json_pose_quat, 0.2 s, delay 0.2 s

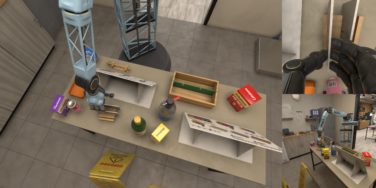R 523 -560 78, 6 -4 -100, 81 -59 7, 0, tips 0 -12 175, 30 9 178, 0 9 178, -30 9 178. Camera 937 -462 1003, -36 15 -92, 46 89 -4
{"arm": {"position": [0.523, -0.560, 0.078], "rotation": [0.032, 0.891, 0.453, 0.016], "gripper": 0.000, "thumb": [0.000, -0.012, 0.175], "index": [0.030, 0.009, 0.178], "middle": [0.000, 0.009, 0.178], "ring": [-0.030, 0.009, 0.178]}}

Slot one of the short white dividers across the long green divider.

{"arm": {"position": [0.523, -0.561, 0.121], "thumb": [0.000, 0.012, 0.162], "index": [0.030, -0.002, 0.173], "middle": [0.000, -0.004, 0.172], "ring": [-0.030, -0.002, 0.172]}}
